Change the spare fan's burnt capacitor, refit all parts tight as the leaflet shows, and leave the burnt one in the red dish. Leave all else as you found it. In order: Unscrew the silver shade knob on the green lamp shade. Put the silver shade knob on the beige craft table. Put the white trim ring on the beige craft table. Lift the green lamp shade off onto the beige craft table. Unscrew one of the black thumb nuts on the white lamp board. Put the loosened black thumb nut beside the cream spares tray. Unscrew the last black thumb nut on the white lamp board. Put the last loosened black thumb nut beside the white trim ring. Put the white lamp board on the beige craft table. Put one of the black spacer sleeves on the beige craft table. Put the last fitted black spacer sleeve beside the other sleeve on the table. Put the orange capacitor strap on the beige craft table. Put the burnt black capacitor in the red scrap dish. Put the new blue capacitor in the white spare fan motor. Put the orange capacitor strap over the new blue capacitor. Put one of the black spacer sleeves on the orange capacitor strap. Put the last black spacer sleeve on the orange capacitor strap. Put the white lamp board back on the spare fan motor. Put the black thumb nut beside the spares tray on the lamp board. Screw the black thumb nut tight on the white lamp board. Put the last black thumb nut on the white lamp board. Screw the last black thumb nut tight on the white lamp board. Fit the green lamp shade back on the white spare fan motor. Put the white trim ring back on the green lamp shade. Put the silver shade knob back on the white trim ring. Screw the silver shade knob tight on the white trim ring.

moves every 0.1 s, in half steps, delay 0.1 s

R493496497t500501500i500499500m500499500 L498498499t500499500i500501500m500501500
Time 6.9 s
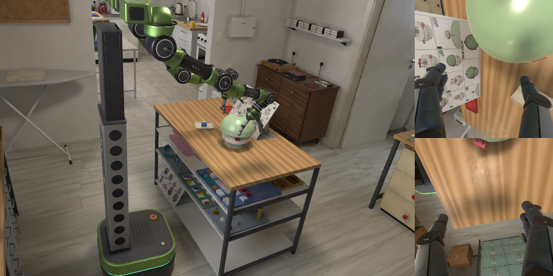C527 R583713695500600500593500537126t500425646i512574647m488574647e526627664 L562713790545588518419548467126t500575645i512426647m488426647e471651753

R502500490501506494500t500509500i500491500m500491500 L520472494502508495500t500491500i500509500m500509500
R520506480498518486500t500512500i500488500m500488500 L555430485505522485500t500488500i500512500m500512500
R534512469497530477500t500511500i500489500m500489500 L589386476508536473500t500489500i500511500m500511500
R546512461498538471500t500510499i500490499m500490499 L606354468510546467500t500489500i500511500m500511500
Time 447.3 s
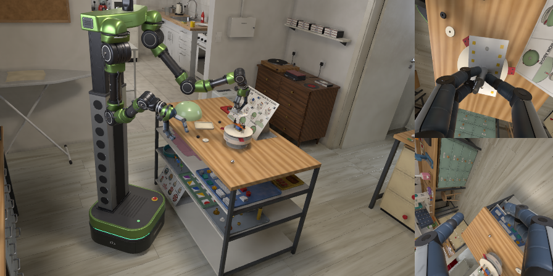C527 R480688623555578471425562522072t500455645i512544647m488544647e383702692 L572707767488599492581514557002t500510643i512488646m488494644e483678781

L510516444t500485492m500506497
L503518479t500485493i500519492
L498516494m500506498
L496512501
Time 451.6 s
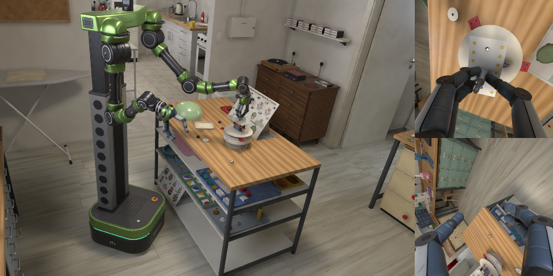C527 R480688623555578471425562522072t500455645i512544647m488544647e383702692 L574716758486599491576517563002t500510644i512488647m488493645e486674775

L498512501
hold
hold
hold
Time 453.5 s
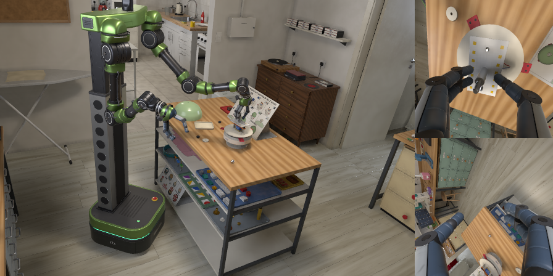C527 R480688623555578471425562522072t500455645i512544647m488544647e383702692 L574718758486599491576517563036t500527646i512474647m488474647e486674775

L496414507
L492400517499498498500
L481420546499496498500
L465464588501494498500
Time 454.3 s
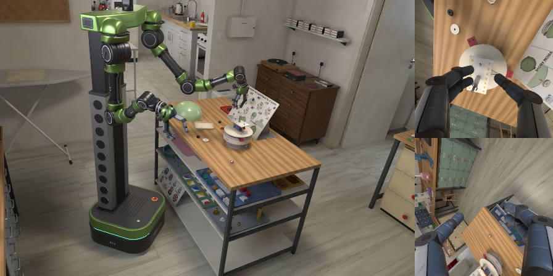C527 R480688623555578471425562522072t500455645i512544647m488544647e383702692 L569705774488599491574515566036t500527645i512474646m488474647e482679782

L445610638503490497500
L445612638503488497500
L447612638505488495500
L447610638505490495500
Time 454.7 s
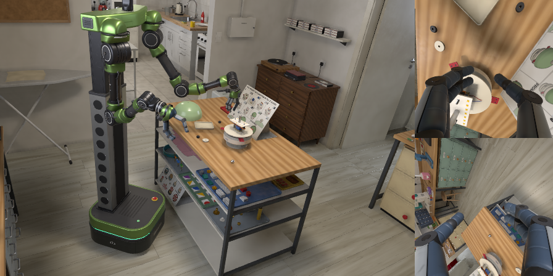C527 R480687623555578471425562522072t500455645i512544647m488544647e383702692 L560722796490599492570513570036t500527645i512474646m488474647e470689791

L447610640505490495500
L446612640503490495500
L450604625503490495500
L459586595
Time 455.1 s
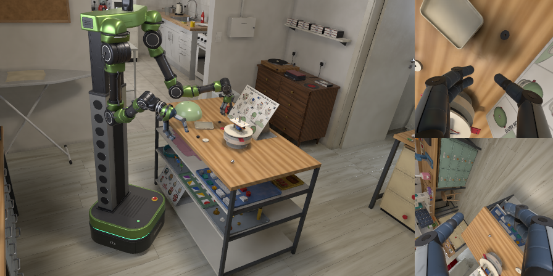C527 R480687623556578471425562522072t500455645i512544647m488544647e383702692 L553740819493600493566510574036t500527645i512474646m488474647e460694798

L470568568503494497500
L478554549
L481544538
L485534529501498498500
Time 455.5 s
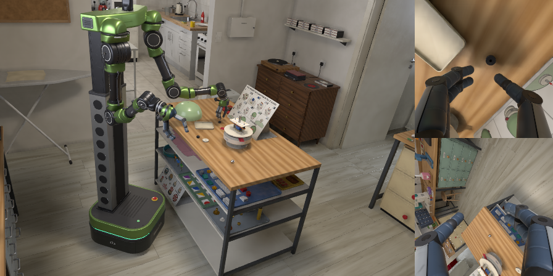C527 R480687623555578471425562522072t500455645i512544647m488544647e383702692 L548753832495600494564508577036t500527645i512474646m488474647e455696801

L489522521
L491514515
hold
L497502503
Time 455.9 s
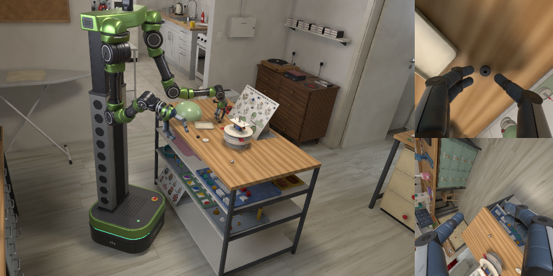C527 R480687623555578471425562522072t500455645i512544647m488544647e383702692 L546758836495600494563508577036t500527645i512474646m488474647e454696802

L498500501
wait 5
L499498498
hold
hold
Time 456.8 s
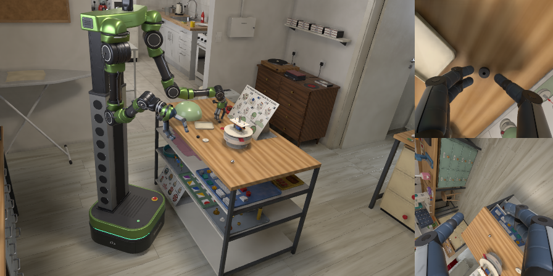C527 R480687623555578471425562522072t500455645i512544647m488544647e383702692 L546758837496600494563507577036t500527645i512474646m488474647e454696802

hold
L501508498
L503520497
L503526497
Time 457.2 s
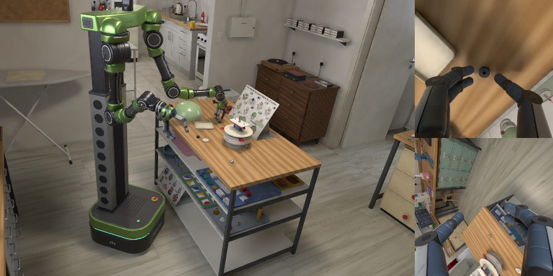C527 R480687623555578471425562522072t500455645i512544647m488544647e383702692 L546759836496600494563507577036t500527645i512474646m488474647e454696802

L501526498
L499520498
L499516498
hold
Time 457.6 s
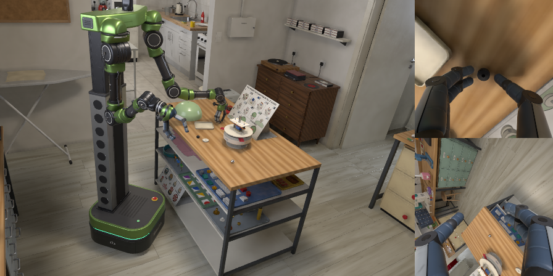C527 R480688623555578471425562522072t500455645i512544647m488544647e383702692 L547763836496600494563507577036t500527645i512474646m488474647e455696802

L498506501
hold
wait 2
Lt500492500i500508500m500509500
Lt500497500i500502500m500503500
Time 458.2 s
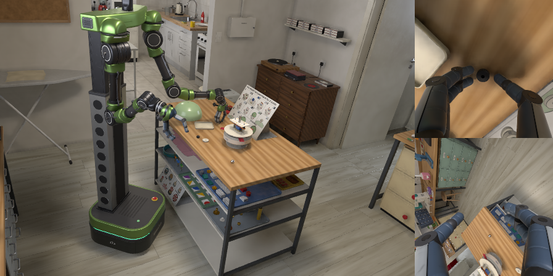C527 R480688623555578471425562522072t500455645i512544647m488544647e383702692 L547764836496600494563507577035t500527645i512474646m488474647e455696802

Lt500486496i500511497m500511497
Lt500475488i500520492m500520492
L498500499t500468483i500526489m500526489
Lt500475486i500524490
